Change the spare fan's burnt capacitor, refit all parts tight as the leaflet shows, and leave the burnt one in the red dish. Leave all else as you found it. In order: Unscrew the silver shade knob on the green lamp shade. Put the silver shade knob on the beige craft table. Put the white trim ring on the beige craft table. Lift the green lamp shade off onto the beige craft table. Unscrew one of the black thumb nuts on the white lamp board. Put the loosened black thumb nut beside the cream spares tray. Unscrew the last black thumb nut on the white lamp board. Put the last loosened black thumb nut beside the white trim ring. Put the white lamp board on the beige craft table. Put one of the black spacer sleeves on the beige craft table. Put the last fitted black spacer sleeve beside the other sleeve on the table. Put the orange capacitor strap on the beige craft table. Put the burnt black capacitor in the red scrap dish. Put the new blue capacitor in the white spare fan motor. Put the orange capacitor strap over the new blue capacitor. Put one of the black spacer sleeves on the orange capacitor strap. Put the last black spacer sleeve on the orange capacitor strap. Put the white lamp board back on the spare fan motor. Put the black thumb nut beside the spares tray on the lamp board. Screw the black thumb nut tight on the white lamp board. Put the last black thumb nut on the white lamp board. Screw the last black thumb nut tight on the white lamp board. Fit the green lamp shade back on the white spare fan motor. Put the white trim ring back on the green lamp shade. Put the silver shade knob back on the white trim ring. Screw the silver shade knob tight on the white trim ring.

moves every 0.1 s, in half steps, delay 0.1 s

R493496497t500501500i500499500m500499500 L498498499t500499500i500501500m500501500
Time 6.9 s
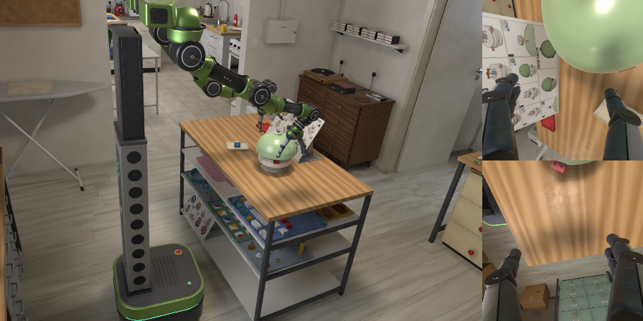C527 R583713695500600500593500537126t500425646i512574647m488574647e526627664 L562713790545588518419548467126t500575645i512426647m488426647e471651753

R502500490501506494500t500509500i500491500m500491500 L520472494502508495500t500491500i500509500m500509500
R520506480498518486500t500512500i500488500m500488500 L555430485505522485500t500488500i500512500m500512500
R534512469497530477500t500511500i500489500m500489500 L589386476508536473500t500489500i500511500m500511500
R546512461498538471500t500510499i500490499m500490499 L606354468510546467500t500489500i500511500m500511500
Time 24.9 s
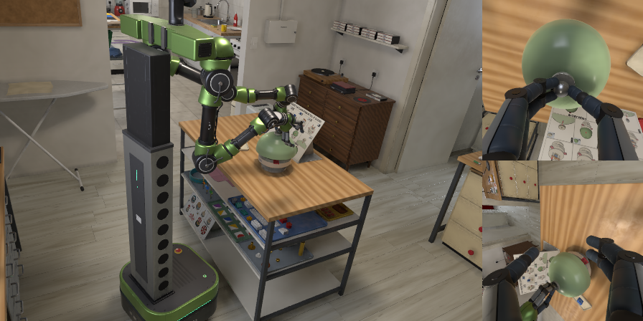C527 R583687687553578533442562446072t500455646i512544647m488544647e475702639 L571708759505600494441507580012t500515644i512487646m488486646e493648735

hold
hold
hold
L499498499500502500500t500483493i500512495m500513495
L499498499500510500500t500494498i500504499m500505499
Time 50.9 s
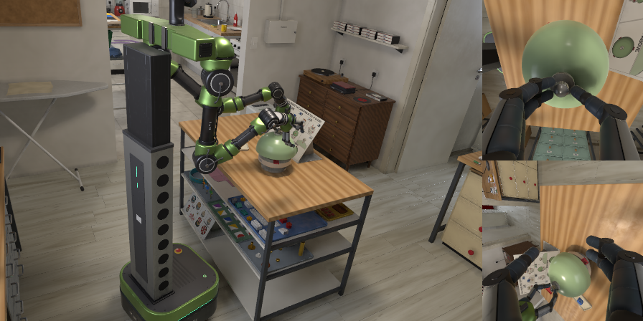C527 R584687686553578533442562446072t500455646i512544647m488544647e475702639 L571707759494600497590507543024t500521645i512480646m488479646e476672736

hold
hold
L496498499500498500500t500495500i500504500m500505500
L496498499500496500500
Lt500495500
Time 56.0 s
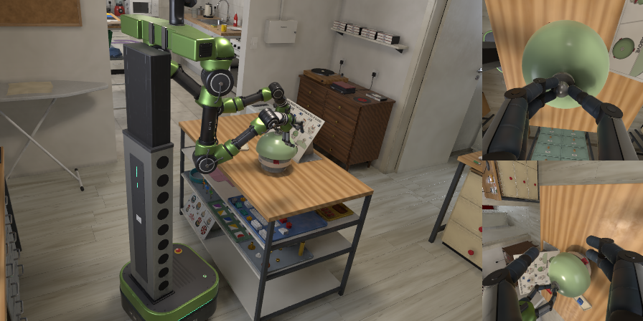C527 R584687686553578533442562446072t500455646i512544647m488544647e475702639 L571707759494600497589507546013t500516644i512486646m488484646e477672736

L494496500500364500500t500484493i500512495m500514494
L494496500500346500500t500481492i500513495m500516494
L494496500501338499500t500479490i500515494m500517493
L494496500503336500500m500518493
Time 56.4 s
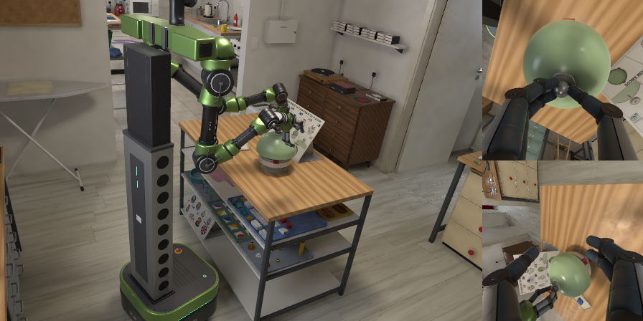C527 R584687687553578533442562446072t500455646i512544647m488544647e475702639 L571707759496600492547508588013t500516644i512487646m488485646e481667734

L494496500503336500500
L494496500501344501500
L494494500503386503500
L496494501503434503500
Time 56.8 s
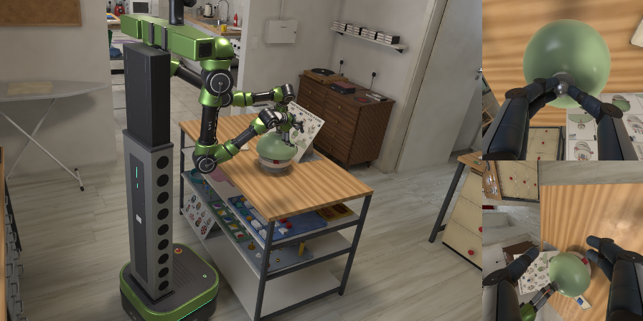C527 R583687687553578533442562446072t500455646i512544647m488544647e475702639 L571707759504600492462509592012t500515644i512487646m488485646e489655734

hold
hold
hold
hold
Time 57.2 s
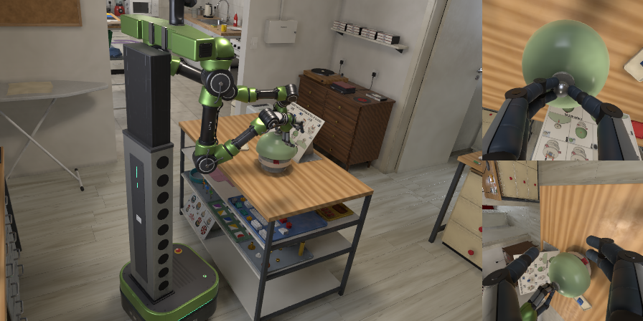C527 R584687686553578533442562446072t500455646i512544647m488544647e475702639 L571707759504600495438507578012t500515644i512487646m488485646e493647735

Lt500485494i500511496m500513495
L499496501499510499500t500495499i500504499m500504499
L499496501499542499500t500501500i500499500m500499500
L499498501499580499500t500502500i500498500m500498500
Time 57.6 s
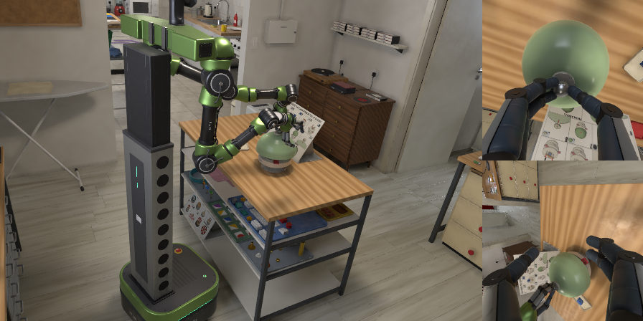C527 R584687686553578533442562446072t500455646i512544647m488544647e475702639 L571707759504600494438507578013t500516645i512486646m488485647e493647735

L500498503501610499500t500503499i500497499m500497499
L499498501501626499500t500503499i500497499m500496499
L497498500503630500500m500497500
L497498500503630500500t500501500
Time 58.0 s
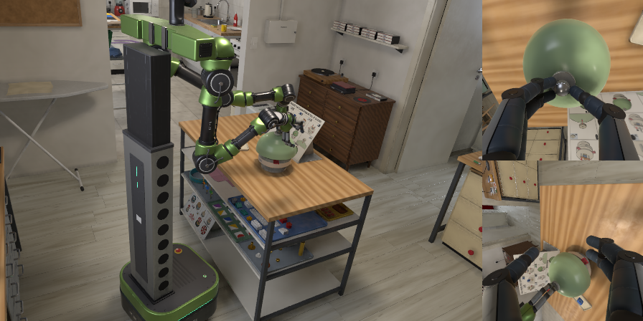C527 R584687687553578533442562446072t500455646i512544647m488544647e475702639 L571707759501600492483508598020t500519644i512482646m488482646e488658734

L497498500501630499500i500498501m500498501
L499498501501630499500t500501501i500497501
L499498501501632499500t500502501
L499498501501626496500m500499500
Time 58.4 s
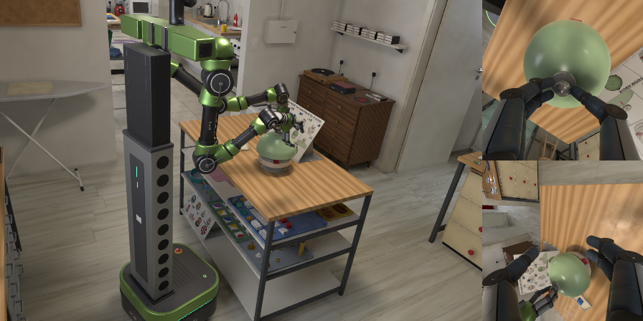C527 R584687686553578533442562446072t500455646i512544647m488544647e475702639 L571707759496600493551508586024t500521644i512480646m488480647e481668734

L499496501501592496500
hold
hold
hold
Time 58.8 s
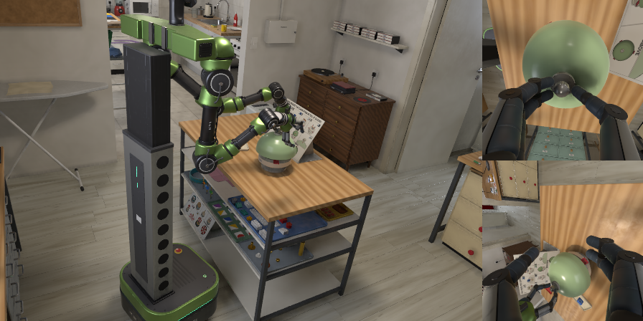C527 R584687687553578533442562446072t500455646i512544647m488544647e475702639 L571707759494600497589507546026t500522645i512479646m488479647e477672736

hold
hold
L496500501t500497500i500504500m500504500
L496500501500498500500t500496500m500505500
Li500505500m500505500
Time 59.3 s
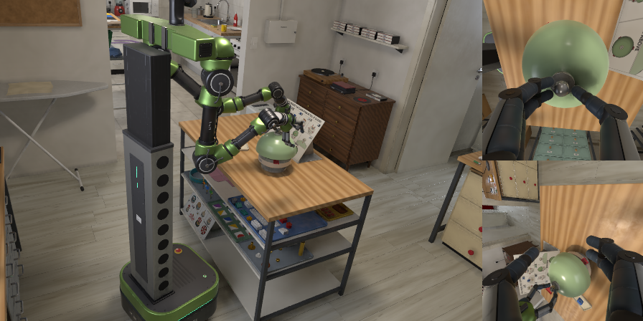C527 R584687686553578533442562446072t500455646i512544647m488544647e475702639 L571706759494600497590506543025t500522645i512479646m488479647e476672736

L497500500500496500500t500496500i500505500m500505500
L496498499500496500500t500496500m500501500
L497498500500488500500t500496499i500503499m500504499
L496498501500448500500t500488495i500509496m500511495
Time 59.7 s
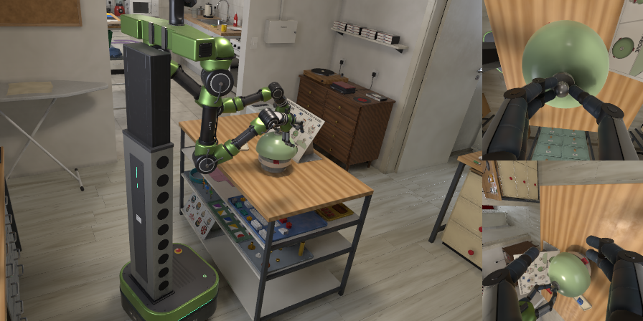C527 R584687686553578533442562446072t500455646i512544647m488544647e475702639 L571707759494600497589507545017t500518645i512484647m488483647e476672736

L494498500499402501500t500481491i500514494m500517493
L494498500500364500500t500484492i500512495m500515494
L494496500500346500500t500483492i500512495m500516494
L494496500501338499500t500481491i500513495m500517493
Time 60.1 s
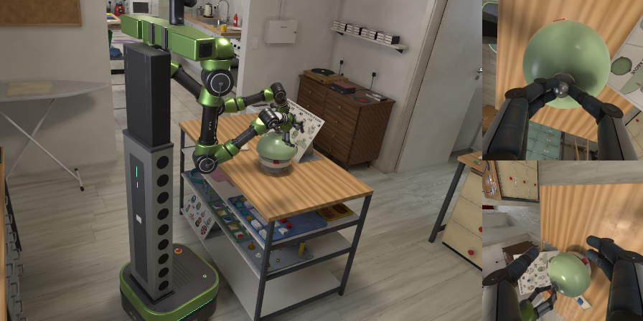C527 R584687687553578533442562446072t500455646i512544647m488544647e475702639 L571707759495600494564508576013t500516644i512487645m488485646e479669735

L496496499503336500500t500477489i500516493m500520491
L496496499503336500500t500476488i500517493m500522491
L497494500503344503500
L497494500503386503500m500521491
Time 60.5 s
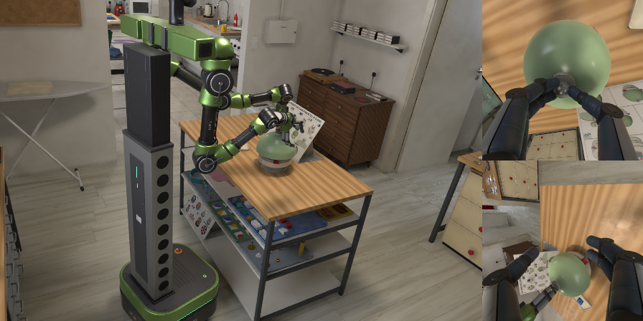C527 R583687687553578533442562446072t500455646i512544647m488544647e475702639 L571707759502600491483509598012t500516644i512488645m488485646e487659734

L497494503503434503500
Lt500477489i500516493
hold
Lt500478489i500515493m500520491
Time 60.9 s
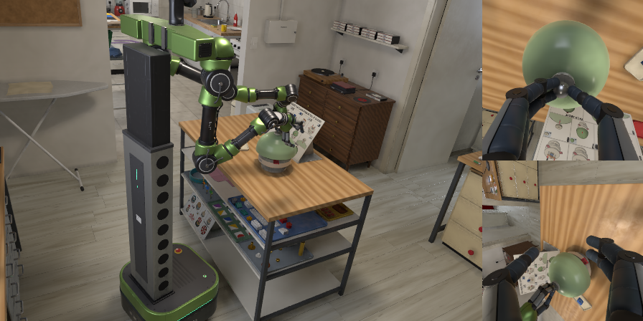C527 R584687686553578533442562446072t500455646i512544647m488544647e475702639 L570707759504600495438507578012t500516644i512488645m488485646e493647735

hold
Lt500483493i500511496m500515494
Lt500494498i500504499m500505498
L500496503499510499500t500501500i500499500m500499500
L500496503499544499500t500502500i500498500m500498500
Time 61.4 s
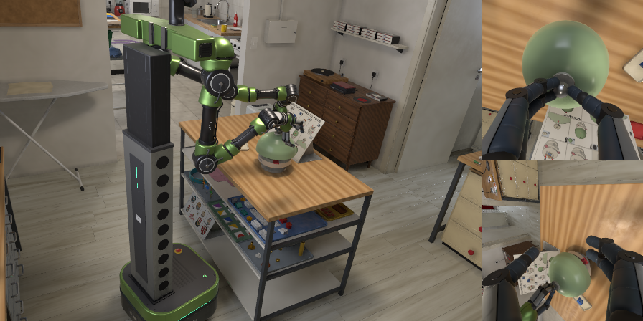C527 R584687686553578533442562446072t500455646i512544647m488544647e475702639 L570707759504600495437507578013t500516644i512487646m488485646e493647735

L500498503499582499500t500503500i500497500m500497500
L499498501501610499500t500503500m500497500
L499498501501624499500i500499499
L496498501501628499500t500501500
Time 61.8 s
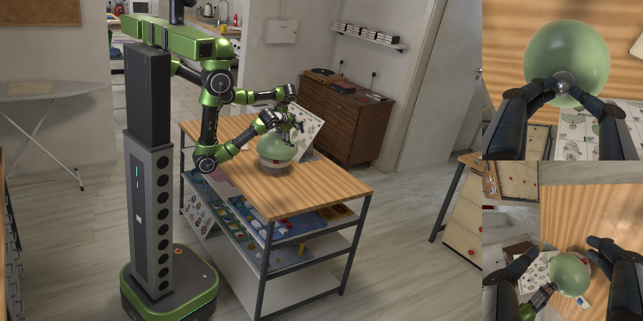C527 R584687687553578533442562446072t500455646i512544647m488544647e475702639 L571707759503600492466508594020t500520644i512483646m488482646e490654734

L496498501501630499500t500499500
L496498501501632499500
L497498500503632497500i500497500m500498500
L499498501503632497500t500501501i500496501
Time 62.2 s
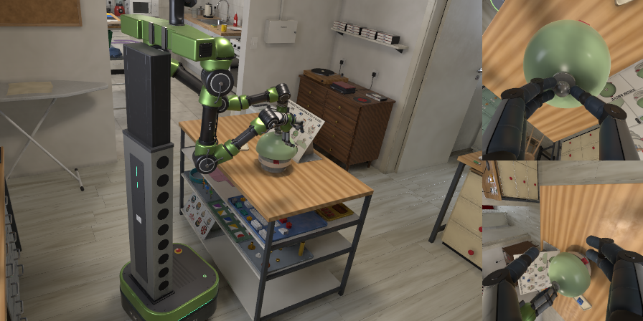C527 R584687686553578533442562446072t500455646i512544647m488544647e475702639 L571707759497600492535508593021t500520644i512483645m488480647e482666734

L500498500503624497500t500502501
L499496501503590497500
L499498501500552497500
Lt500501500
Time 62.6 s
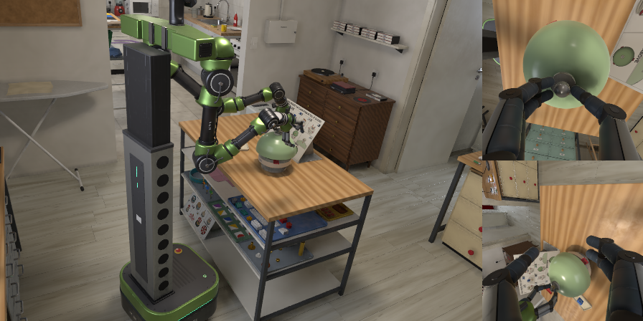C527 R584687687553578533442562446072t500455646i512544647m488544647e475702639 L571707759493600497585507551025t500521645i512480646m488479647e477671736

Lt500501500i500499500
Lt500501500
hold
Lt500496500i500503500m500504500
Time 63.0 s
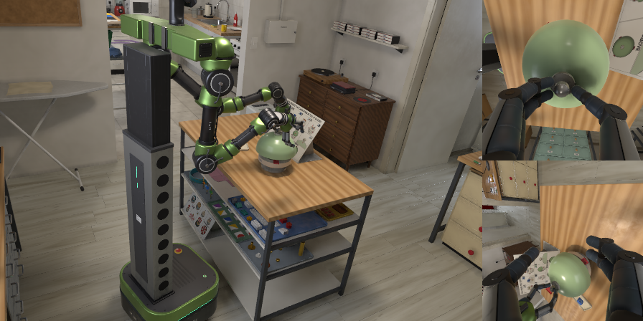C527 R584687686553578533442562446072t500455646i512544647m488544647e475702639 L571707759494600497590507543026t500522645i512479646m488479647e476672736

Lt500495500i500504500m500505500
L497498500500498500500i500504500m500505500
L497498500500496500500t500495500i500504500m500505500
Lt500500501i500504500
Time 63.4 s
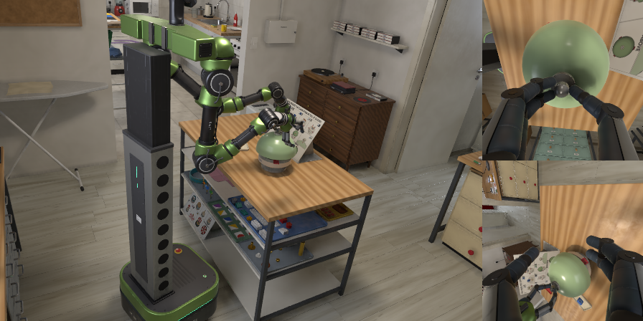C527 R584687686553578533442562446072t500455646i512544647m488544647e475702639 L571707759494600497590507543018t500518645i512482646m488483647e476672736

L497498500500496500500t500495498i500503499m500504498
L496498501500488500500t500485493i500509496m500512495
L496498501500448500500t500477488i500515493m500518492
L494498500500402500500t500484493i500510496m500514495
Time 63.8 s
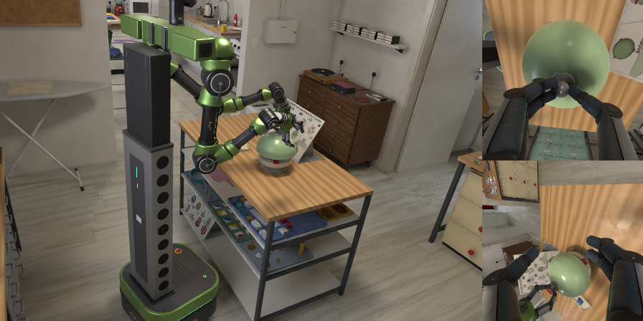C527 R584687686553578533442562446072t500455646i512544647m488544647e475702639 L571707759494600496588507547014t500516645i512486645m488484646e477672736

L493496501500364500500t500483492i500511496m500515494
L493496499500346500500t500480490i500514494m500518492
L494496500503338500500t500477488i500516493m500520491
L494496500503336500500
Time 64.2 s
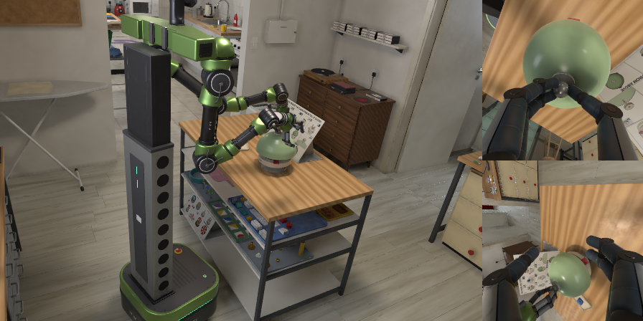C527 R584687687553578533442562446072t500455646i512544647m488544647e475702639 L571707759497600492537509592012t500515644i512486645m488485646e480668734

L496494499503336500500t500477488
L494494497501344501500t500476488i500517493m500521491
L496494499503386503500
L497494500503432503500
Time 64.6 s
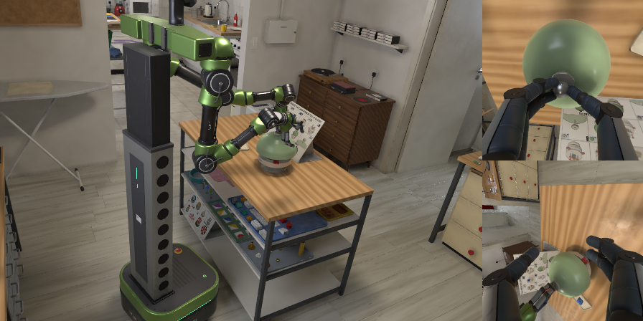C527 R583687687553578533442562446072t500455646i512544647m488544647e475702639 L571707759505600492454509588012t500515644i512486645m488485646e489655734

L497494500
hold
hold
hold
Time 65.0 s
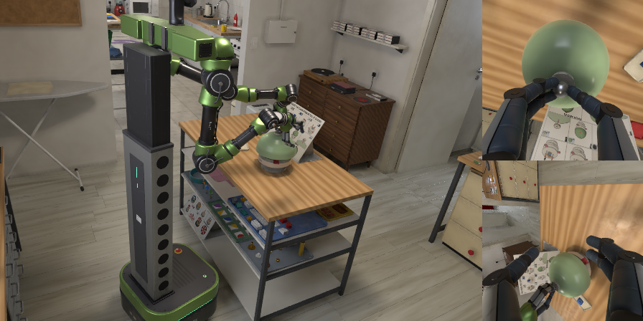C527 R584687686553578533442562446072t500455646i512544647m488544647e475702639 L570707759504600495437507578012t500515644i512486645m488485646e493647735

L499494501500502500500t500482492i500513495m500516494
L500494500500510500500t500494498i500504499m500505499
L500496500499544499500t500501500i500499500m500499500
L500496500499582499500t500502500i500498500m500498500
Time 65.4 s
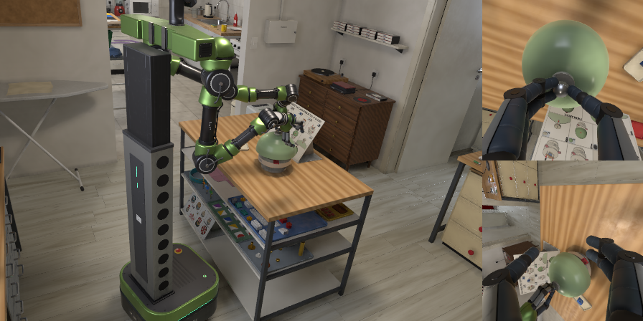C527 R584687686553578533442562446072t500455646i512544647m488544647e475702639 L571707759504600494439507579014t500516644i512485646m488484646e493647735

L500498500500610497500t500502500i500497500m500497500
L499498501501624499500t500502500i500497500m500497500
L499498501503630500500t500501499
L496498501503630500500
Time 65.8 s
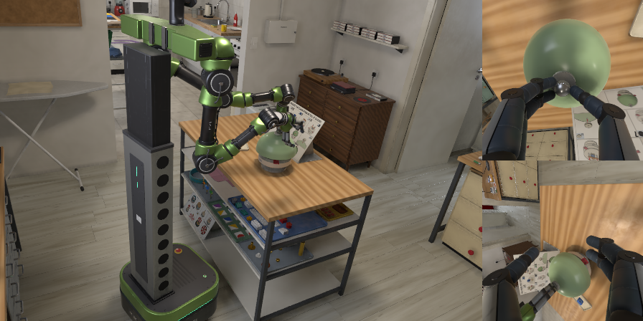C527 R584687687553578533442562446072t500455646i512544647m488544647e475702639 L571707759501600492492508599020t500519645i512482646m488482646e488658734

L496498501501632499500
L496498501501630499500
L499498501501632496500
L499498501501624496500
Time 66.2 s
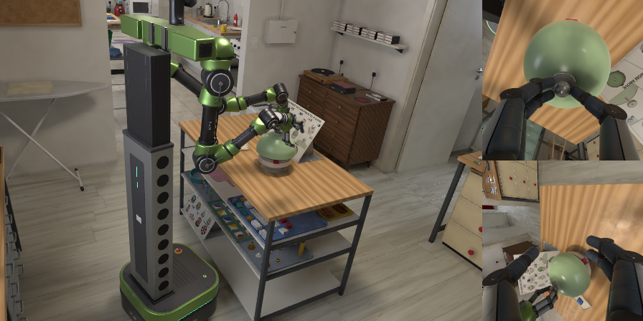C527 R584687686553578533442562446072t500455646i512544647m488544647e475702639 L571707759495600494559508580021t500520644i512481646m488481646e481668734

L499496501501592496500
hold
Lt500501501i500499500m500498500
Lt500502501i500498500
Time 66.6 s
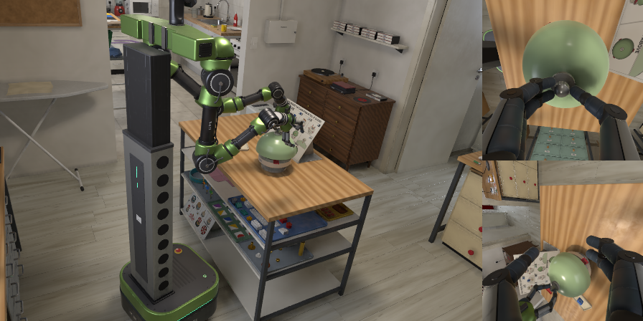C527 R584687687553578533442562446072t500455646i512544647m488544647e475702639 L571706759494600497589507544021t500520644i512481646m488481646e477672736

Lt500502501i500498501m500498500
Lt500502501i500498501
Lt500498501i500502501m500504500
L496500501t500496500i500504500
L496500501500498500500t500495500i500505500m500505500
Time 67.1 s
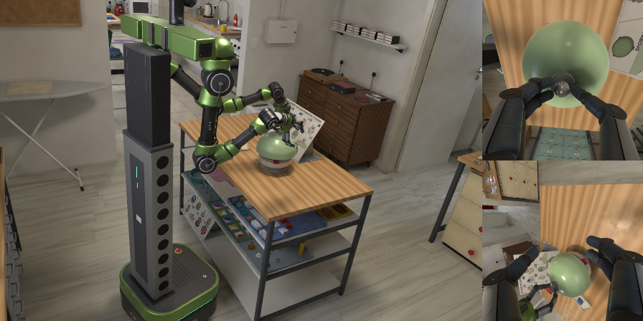C527 R584687686553578533442562446072t500455646i512544647m488544647e475702639 L571706759494600497590506543023t500521645i512480647m488480646e476672736

L497500500500496500500t500495500i500505500m500505500
L497498500t500495498i500504499m500504499
L497498500500496500500t500483492i500512495m500513495
L497498500500488500500t500476487i500518491m500520491
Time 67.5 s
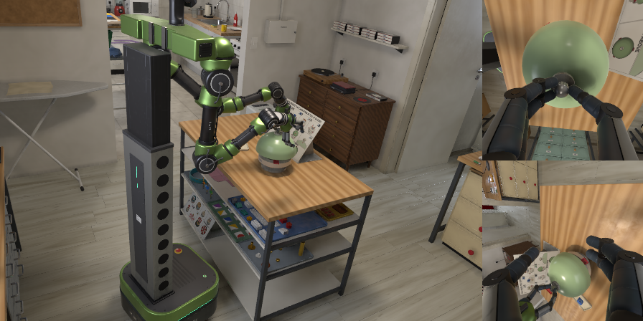C527 R584687686553578533442562446072t500455646i512544647m488544647e475702639 L571707759494600497589507544015t500517645i512485646m488483647e476672736

L497498500500448500500t500483492i500512495m500515494
L494496500500402500500t500484493m500515494
L494496500500364500500t500484493i500511496m500516494
L494496500500346500500t500480491i500514495m500519492
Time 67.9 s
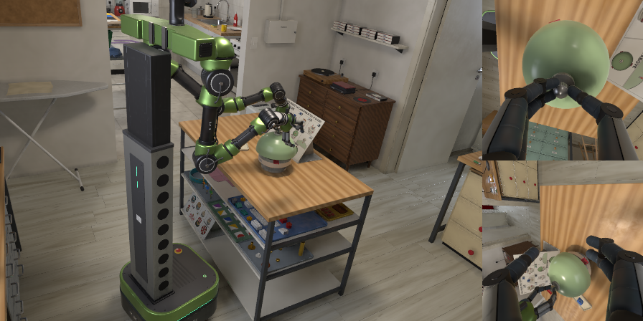C527 R584687687553578533442562446072t500455646i512544647m488544647e475702639 L571707759495600494572508569012t500515644i512487645m488484646e478671735

L496496499500338500500t500477489i500516494m500521491
L496496499503336500500t500475488i500517493m500523490
L496496499503336500500t500476488m500522490
L497496500504344501500i500516493
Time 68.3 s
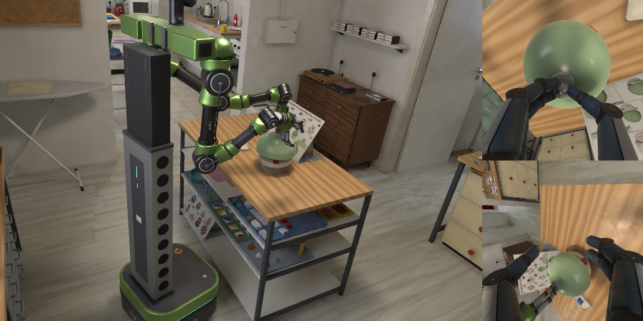C527 R583687687553578533442562446072t500455646i512544647m488544647e475702639 L571707759501600491494509599011t500515644i512488645m488485646e485662734

L497496500503386503500t500477489i500515493m500521491
L499496501503434503500
hold
Lt500478489i500514494m500520491
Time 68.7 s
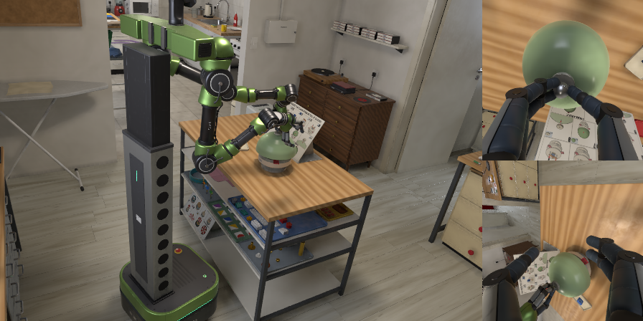C527 R583687686553578533442562446072t500455646i512544647m488544647e475702639 L570707759504600494439507579011t500515644i512488645m488485646e493648735

hold
hold
Lt500483493i500511496m500516494
L500496503499510499500t500494498i500504499m500505498
L500496503499542499500t500501500i500499500m500499500
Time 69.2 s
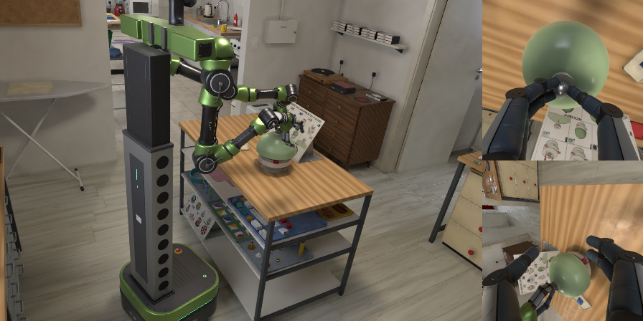C527 R583687686553578533442562446072t500455646i512544647m488544647e475702639 L570707759504600495437507578012t500515644i512488645m488484646e493647735

L500498503500580497500t500502500i500498500m500498500
L500498503501610499500t500503500i500497500m500497500
L500498503501626499500m500497500
L499498501503630500500i500498499
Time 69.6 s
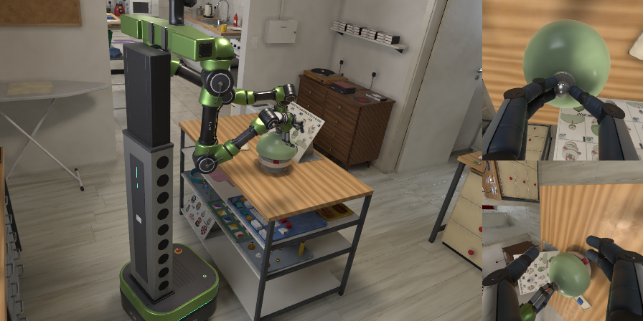C527 R584687686553578533442562446072t500455646i512544647m488544647e475702639 L571707759503600492466508594018t500519644i512484646m488483646e489655734

L496498501501632499500
L496498501501632499500t500499499i500500499m500499500
L496498501501630499500
L499498501503630497500t500500499i500498501m500499500
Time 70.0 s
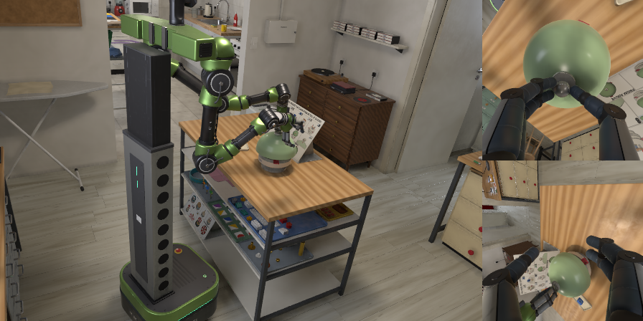C527 R584687686553578533442562446072t500455646i512544647m488544647e475702639 L571707759497600492536508593020t500519644i512483645m488480646e482666734

L500498500503624497500t500500501
L500496500501592496500t500500501
hold
hold
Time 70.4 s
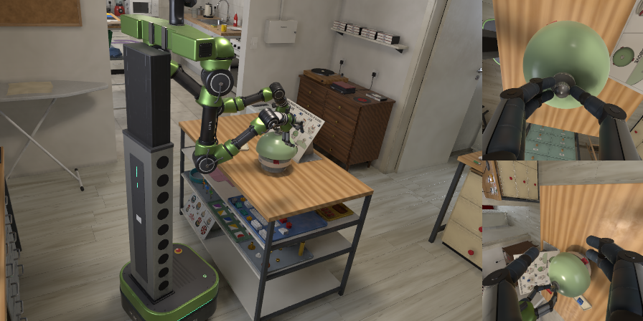C527 R584687687553578533442562446072t500455646i512544647m488544647e475702639 L571707759493600497585507552022t500519644i512481646m488479646e477671736

Lt500501500i500499500
L496500501500502500500t500502500i500498500m500499500
Lt500503500
Lt500502500
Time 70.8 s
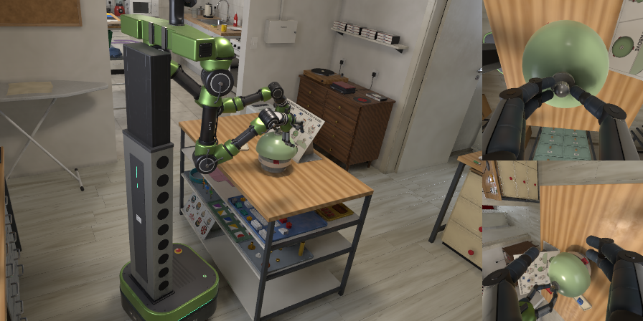C527 R584687686553578533442562446072t500455646i512544647m488544647e475702639 L571706759494600497590506543024t500521645i512480646m488479646e476672736

L497498500t500498501i500503501m500504500
hold
L496498499500498500500t500497500i500504500m500505500
L496498499500496500500t500495500i500505500m500505500
Lt500497499i500503499m500502499
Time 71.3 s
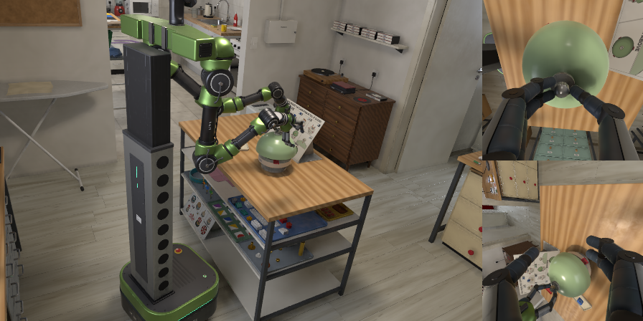C527 R584687686553578533442562446072t500455646i512544647m488544647e475702639 L571707759494600497590507543020t500519645i512482647m488482647e476672736

L497498500500496500500t500488495i500510496m500509496
L497498500500488500500t500484493i500512495m500512495
L496498501500448500500t500483492i500512495m500513495
L494496503500400500500t500482492i500513495m500514495
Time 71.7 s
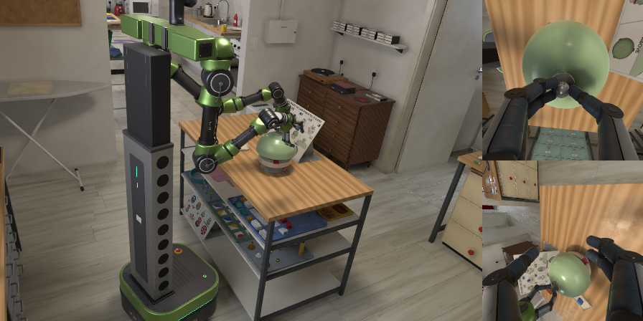C527 R584687687553578533442562446072t500455646i512544647m488544647e475702639 L571707759494600497589507546014t500516644i512486646m488484646e476672736

L494496500500364500500t500482492i500513495m500515494
L494496500500346500500t500479490i500515494m500517493
L494496500501340499500t500476488i500517493m500519492
L494496500501336499500t500474487i500519492m500521491
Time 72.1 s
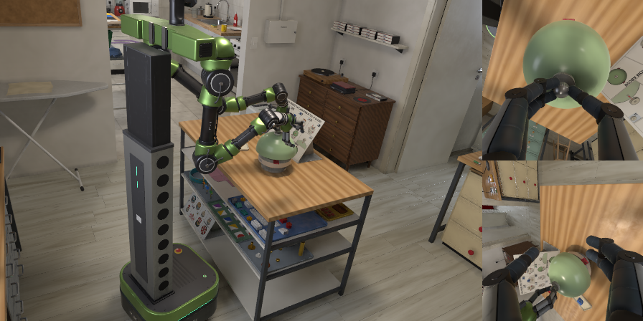C527 R584687687553578533442562446072t500455646i512544647m488544647e475702639 L571707759496600493547508588012t500516644i512487645m488485646e481668734

L496496499503336500500t500475487
L497496500501344501500i500518492m500520491
L496494501503386503500
L497494503503432503500
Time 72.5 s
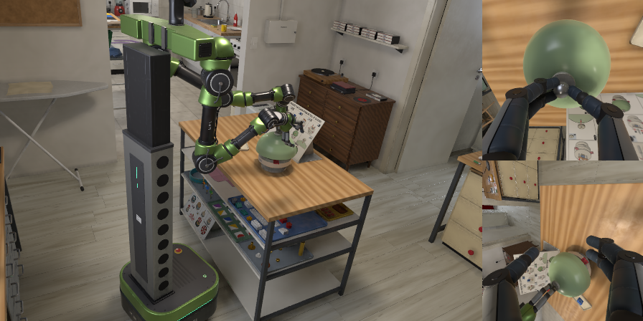C527 R583687687553578533442562446072t500455646i512544647m488544647e475702639 L571707759504600492462509592012t500516644i512487645m488486645e489654734

L497496503t500476488m500519492
hold
hold
hold
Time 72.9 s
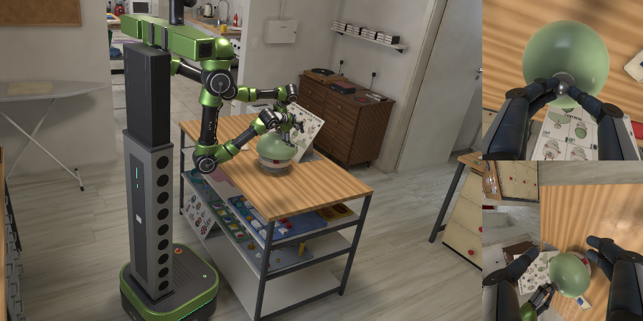C527 R584687686553578533442562446072t500455646i512544647m488544647e475702639 L570707759504600495437507578012t500515644i512487645m488485646e493647735

L499496501500502500500t500482492i500513494m500514494
L499496501500510500500t500494498i500505499m500505499
L499496501500544497500t500501500i500499500m500499500
L500496503500582497500t500502500i500498500m500498500
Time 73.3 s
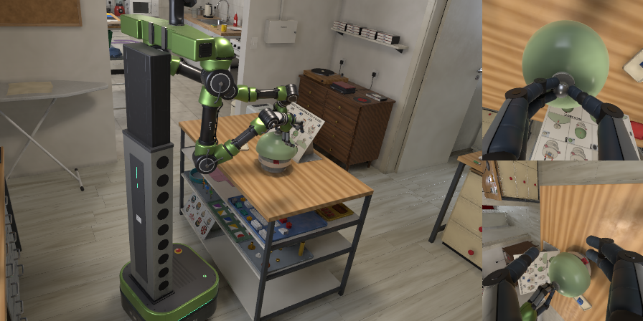C527 R584687686553578533442562446072t500455646i512544647m488544647e475702639 L570707759504600494438507578013t500516644i512487646m488485646e493647735

L500498503500612497500t500503500i500497500m500497500
L499498501501624499500m500497500
L497498500503628500500
L497498500503630500500i500500499
